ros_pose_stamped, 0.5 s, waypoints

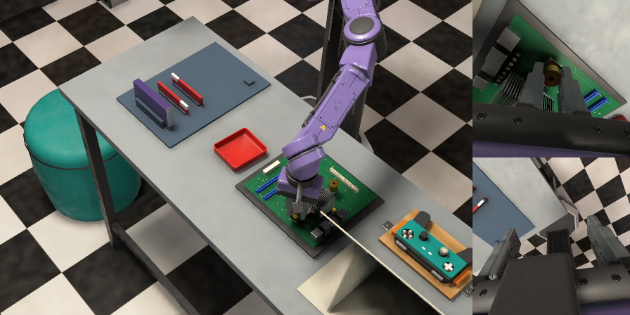R 544 -40 333, 0 0 -100, 0 -100 0, 94. L 358 770 68, 0 0 -100, 83 -56 0, 23. Base. Camera 733 1596 1325, -17 -62 -76, -96 27 0
right_pose: {position: {x: 0.5436, y: -0.0404, z: 0.3332}, orientation: {x: 1.000, y: 0.000, z: 0.000, w: 0.000}}
right_gripper: {position: 0.0940}
left_pose: {position: {x: 0.3578, y: 0.7705, z: 0.0676}, orientation: {x: 0.884, y: 0.468, z: 0.000, w: 0.000}}
left_gripper: {position: 0.0226}
base: {forward: 0.0000, left: 0.0000, turn_left: 0.000}

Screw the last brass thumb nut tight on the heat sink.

right_pose: {position: {x: 0.5440, y: -0.0409, z: 0.3330}, orientation: {x: 1.000, y: 0.000, z: 0.000, w: 0.000}}
left_pose: {position: {x: 0.3581, y: 0.7706, z: 0.0683}, orientation: {x: 0.896, y: 0.444, z: 0.000, w: 0.000}}
left_gripper: {position: 0.0376}
base: {forward: 0.0003, left: 0.0000, turn_left: 0.001}
